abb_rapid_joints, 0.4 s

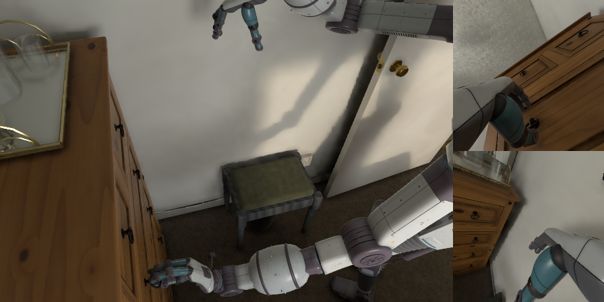R joints 89 9 -52 95 37 -111 58, 725 115 546, 0 0 -100, 100 0 0, 119, tips 21 -14 152, 30 130 154, 6 130 155. L joints 27 13 32 50 12 62 -10, 651 715 105, 70 71 5, 3 4 -100, 55, tips 22 -22 153, 30 -97 154, 6 -98 154. Torso joints 539. Camera 314 898 1063, 32 -56 -76, -87 -50 0
T_ROB_R: MoveAbsJ [89.3,8.5,-52.4,95.3,37.4,-111.1,58.3], vmax, fine, tool0;
T_ROB_R: g_MoveTo 119.0;
T_ROB_R: Set_thumb [21.4,-13.5,151.9];
T_ROB_R: Set_index [29.9,129.6,153.6];
T_ROB_R: Set_middle [5.8,130.3,154.5];
T_ROB_L: MoveAbsJ [26.8,13.3,32.4,50.4,12.1,61.7,-9.8], vmax, fine, tool0;
T_ROB_L: g_MoveTo 55.3;
T_ROB_L: Set_thumb [21.6,-21.8,153.1];
T_ROB_L: Set_index [29.8,-97.4,154.4];
T_ROB_L: Set_middle [5.8,-97.7,154.2];
Set_torso [538.7];

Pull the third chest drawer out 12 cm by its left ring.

T_ROB_R: MoveAbsJ [89.3,8.6,-52.4,95.5,37.4,-111.2,58.3], vmax, fine, tool0;
T_ROB_R: Set_thumb [21.3,-13.4,152.0];
T_ROB_R: Set_index [30.0,129.5,153.6];
T_ROB_R: Set_middle [5.7,130.2,154.5];
T_ROB_L: MoveAbsJ [26.4,12.9,32.4,50.3,12.0,62.4,-9.8], vmax, fine, tool0;
T_ROB_L: g_MoveTo 57.9;
T_ROB_L: Set_thumb [21.7,-19.2,152.9];
T_ROB_L: Set_middle [5.8,-97.0,154.2];
